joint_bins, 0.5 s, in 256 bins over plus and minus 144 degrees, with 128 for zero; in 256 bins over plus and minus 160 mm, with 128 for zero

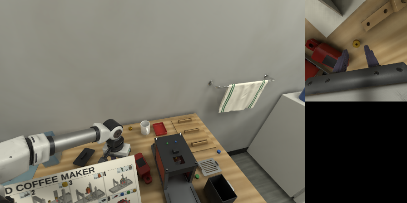R joints -62 106 109 120 85 66 -31, 653 45 69, 0 0 -100, 39 92 0, 41. Torso joints 669. Base. Camera 256 -21 679, 80 -19 -57, -23 -97 0

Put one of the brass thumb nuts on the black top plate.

129 125 132 127 132 126 127 96 128 128 128 128
